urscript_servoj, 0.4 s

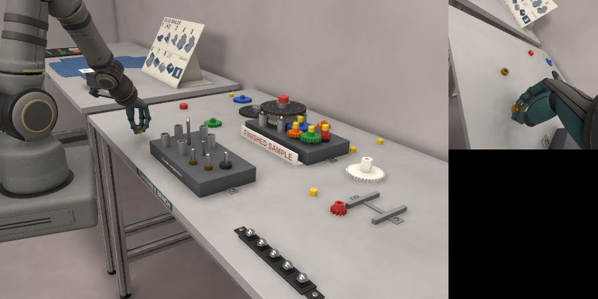R joints -37 9 13 136 -103 6 108, 312 295 37, 0 0 -100, 74 67 0, 13, tips 12 25 105, 18 52 106, 4 49 105. Torso joints 505. Base. Camera 205 -860 457, 28 87 -40, 95 -31 0
servoj([-0.6454, 0.1570, 0.2235, 2.3714, -1.7956, 0.1115, 1.8822])
rq_move(215)
set_thumb([0.012, 0.025, 0.105])
set_index([0.018, 0.052, 0.106])
set_middle([0.004, 0.049, 0.105])
set_torso([0.505])
set_base([0.000, 0.000, 0.0000])

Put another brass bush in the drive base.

servoj([-0.5148, -0.0245, 0.3692, 2.3320, -0.5534, 0.2271, 0.7078])
rq_move(254)
set_thumb([0.013, 0.036, 0.102])
set_index([0.017, 0.043, 0.104])
set_middle([0.004, 0.046, 0.104])
